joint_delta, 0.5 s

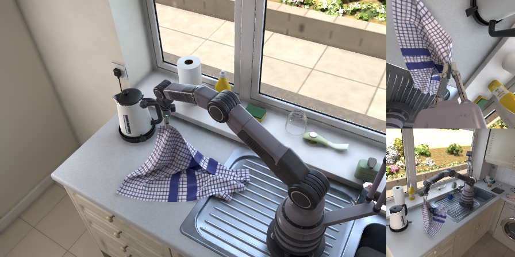R joints -36 58 52 -2 62 -53, 503 364 230, 12 6 -99, 99 0 12, 2. Camera -561 414 1272, 69 -10 -71, -22 -97 -7

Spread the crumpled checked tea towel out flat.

R538563511489346666498
